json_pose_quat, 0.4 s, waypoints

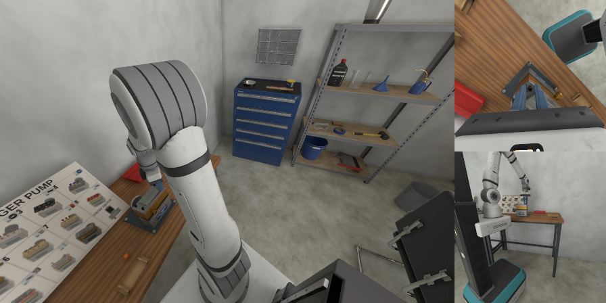R 460 -48 959, 0 -1 -100, -92 38 0, 17. Base. Head -51 40. Camera -23 84 1496, 48 -59 -64, -77 -63 0
{"arm": {"position": [0.460, -0.048, 0.959], "rotation": [0.001, 0.557, -0.831, 0.002], "gripper": 0.017}, "base": [0.000, 0.000, 0.000], "head": [-0.886, 0.701]}

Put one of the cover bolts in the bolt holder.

{"arm": {"position": [0.460, -0.047, 0.960], "rotation": [0.000, 0.557, -0.831, 0.002], "gripper": 0.000}}
